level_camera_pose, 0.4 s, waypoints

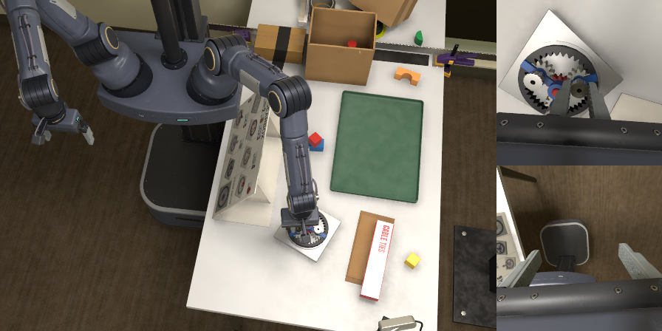R -537 1353 766, 0 100 0, -99 0 13, 110. L 92 1724 634, 0 100 0, -100 0 -5, 23. Base. Camera 1792, -3 90 44, 100 4 0
R366838441500600500401500513110 L523931408500600500400500495023 B500500500

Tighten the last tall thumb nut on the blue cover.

L523931409500600499431501572000
